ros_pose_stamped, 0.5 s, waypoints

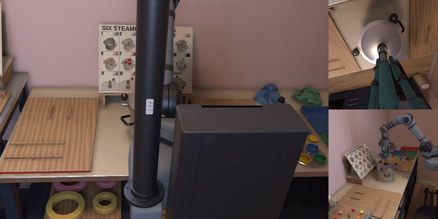R 553 93 256, 0 -1 -100, 49 -87 1, 30. Base. Camera -600 219 864, 83 -12 -54, -11 -99 7
pose: {position: {x: 0.5534, y: 0.0929, z: 0.2555}, orientation: {x: 0.967, y: 0.253, z: 0.001, w: 0.003}}
gripper: {position: 0.0305}
base: {forward: 0.0000, left: 0.0000, turn_left: 0.000}

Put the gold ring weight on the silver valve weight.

pose: {position: {x: 0.5541, y: 0.0922, z: 0.2448}, orientation: {x: 0.967, y: 0.253, z: 0.002, w: 0.003}}
gripper: {position: 0.0279}
base: {forward: 0.0000, left: 0.0002, turn_left: 0.000}
